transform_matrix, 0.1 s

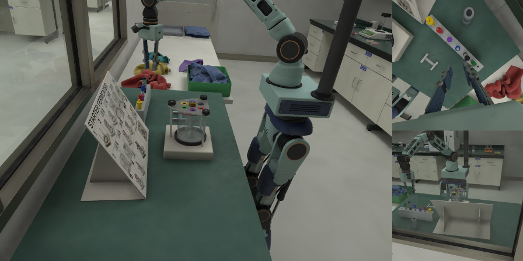R 603 -174 220, -1 1 -100, 85 -52 -1, 33. Base. Camera 478 1139 642, -7 -86 -50, -100 4 8
matrix: 0.524 0.851 -0.008 0.603 0.851 -0.524 0.006 -0.174 0.001 -0.010 -1.000 0.220; gripper: 0.033
base: 0.000 0.000 0.000

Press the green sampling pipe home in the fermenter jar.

matrix: 0.453 0.892 0.001 0.625 0.892 -0.453 0.001 -0.214 0.002 0.000 -1.000 0.210
